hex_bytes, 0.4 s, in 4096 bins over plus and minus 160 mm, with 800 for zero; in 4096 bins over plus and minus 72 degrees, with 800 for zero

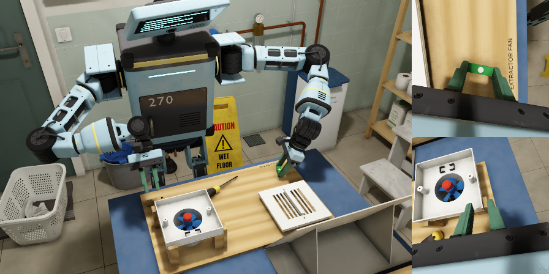R -206 830 869, 21 71 -67, -95 0 -30, 25. L 261 951 1086, -41 91 -1, -4 0 100, 43. Base. Camera 988, -2 59 81, 100 3 0

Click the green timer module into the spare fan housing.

800800800800800800C5382D7FB7A68028007FDB31800800800
